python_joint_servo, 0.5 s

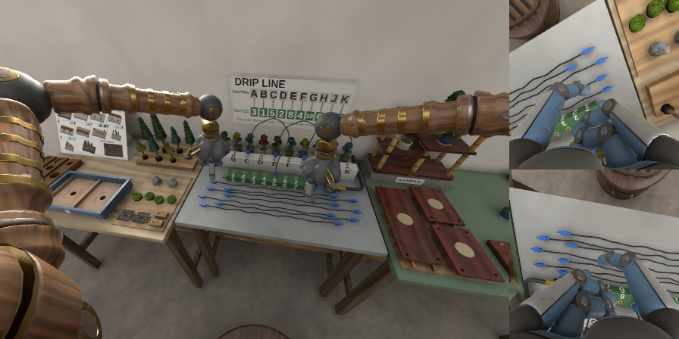R joints 35 108 -109 108 105 -73 11, 626 -143 123, -8 -8 -99, 58 81 -11, 0, tips 0 33 125, 22 0 179, 0 -28 67, -22 0 179. L joints 48 107 -106 104 101 -77 -19, 672 281 136, -4 11 -99, -31 94 11, 0, tips 0 -33 124, 23 0 179, 0 27 67, -22 0 179. Torso joints 231. Base. Camera 119 14 701, 72 12 -68, 16 -99 0
right.servo_j([0.619, 1.893, -1.898, 1.879, 1.838, -1.277, 0.200])
right.gripper.move(0.000)
right.move_thumb(0.000, 0.033, 0.125)
right.move_index(0.022, 0.000, 0.179)
right.move_middle(0.000, -0.028, 0.067)
right.move_ring(-0.022, 0.000, 0.179)
left.servo_j([0.831, 1.861, -1.852, 1.810, 1.757, -1.343, -0.339])
left.gripper.move(0.000)
left.move_thumb(0.000, -0.033, 0.124)
left.move_index(0.023, 0.000, 0.179)
left.move_middle(0.000, 0.027, 0.067)
left.move_ring(-0.022, 0.000, 0.179)
torso.move(0.231)
base.move(0.000, 0.000, 0.000)

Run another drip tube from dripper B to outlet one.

right.servo_j([0.459, 1.903, -2.058, 1.861, 1.770, -1.526, -0.061])
right.move_thumb(0.000, 0.035, 0.121)
right.move_middle(0.001, 0.008, 0.026)
right.move_ring(-0.023, 0.001, 0.178)
left.servo_j([0.646, 1.900, -2.021, 1.928, 1.627, -1.536, -0.255])
left.move_thumb(0.000, -0.035, 0.121)
left.move_index(0.022, -0.001, 0.179)
left.move_middle(0.001, -0.008, 0.026)
torso.move(0.230)
